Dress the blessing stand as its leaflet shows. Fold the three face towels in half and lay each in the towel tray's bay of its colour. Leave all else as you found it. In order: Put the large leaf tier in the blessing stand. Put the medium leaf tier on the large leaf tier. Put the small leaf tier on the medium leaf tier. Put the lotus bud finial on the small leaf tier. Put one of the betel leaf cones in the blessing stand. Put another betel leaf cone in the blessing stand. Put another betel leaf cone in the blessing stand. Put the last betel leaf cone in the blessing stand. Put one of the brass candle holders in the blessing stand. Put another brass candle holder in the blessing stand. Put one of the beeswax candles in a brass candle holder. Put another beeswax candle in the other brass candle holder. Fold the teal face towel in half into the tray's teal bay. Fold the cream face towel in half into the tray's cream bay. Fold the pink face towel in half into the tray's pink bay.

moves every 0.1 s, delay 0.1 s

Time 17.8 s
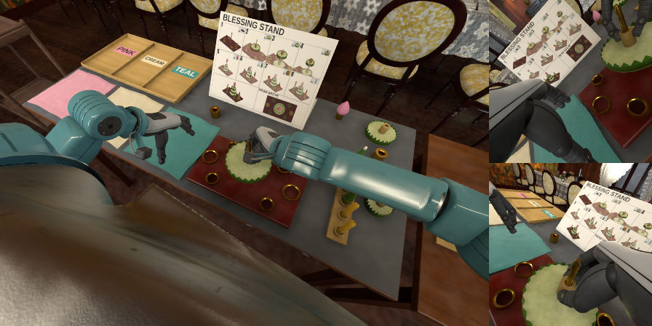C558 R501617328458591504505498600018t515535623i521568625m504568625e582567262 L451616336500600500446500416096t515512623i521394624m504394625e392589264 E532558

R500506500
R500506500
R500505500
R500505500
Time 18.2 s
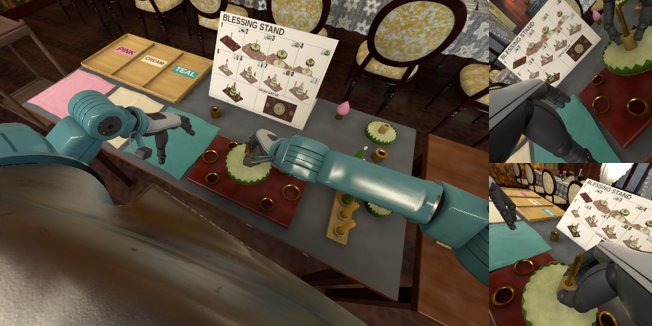C558 R501620328458591504505498600018t515535623i521568625m504568625e582569261 L451616336500600500446500416096t515512623i521394624m504394625e392589264 E532558

R500505499t503518494m500491497
R500505499
R500505500
R500505500
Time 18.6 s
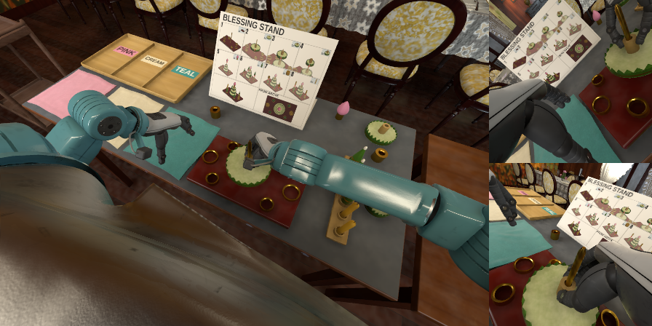C558 R501622327458591504505498600018t515534624i521567625m503566625e581570261 L451616336500600500446500416096t515512623i521394624m504394625e392589264 E532558

R500505500
R500506500
R500506500
R500505500
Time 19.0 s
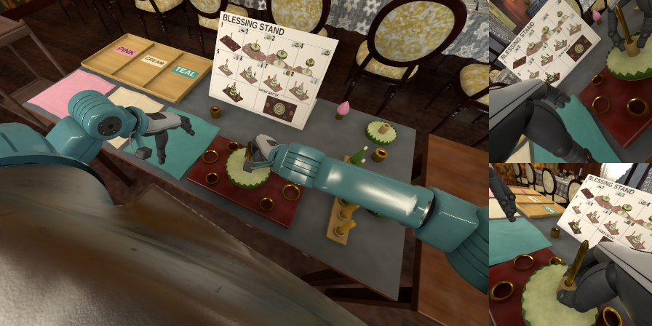C558 R501625328458591504505498600017t515534624i521567625m503566625e581571260 L451616336500600500446500416096t515512623i521394624m504394625e392589264 E532558

R500505500t502520493m501493498
R500505500
R500506500
R500506500
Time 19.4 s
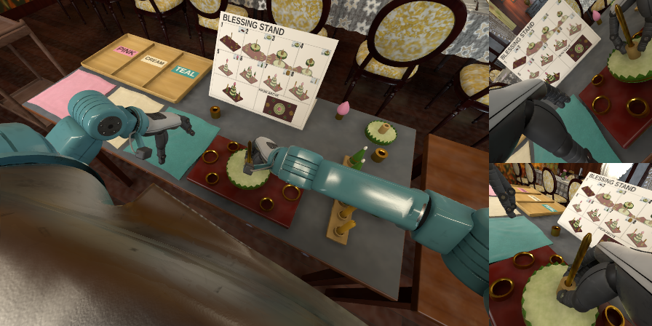C558 R501627328458591504505498600018t515534624i521567625m504567625e580572260 L451616336500600500446500416096t515512623i521394624m504394625e392589264 E532558

R500505500
R500505500
R500505500
R500505500
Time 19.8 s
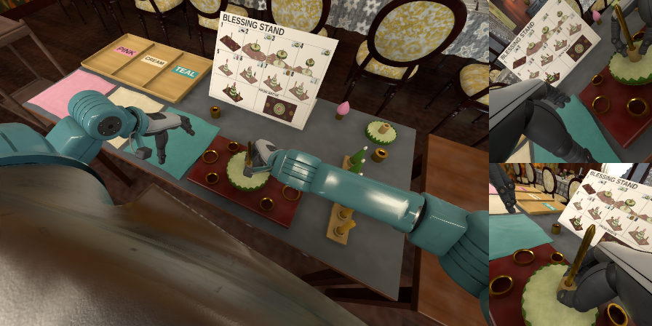C558 R501630328458591504505498600018t515534624i521567625m504567625e579574260 L451616336500600500446500416096t515512623i521394624m504394625e392589264 E532558

R500505500
R500505500
R500505500
R500506500
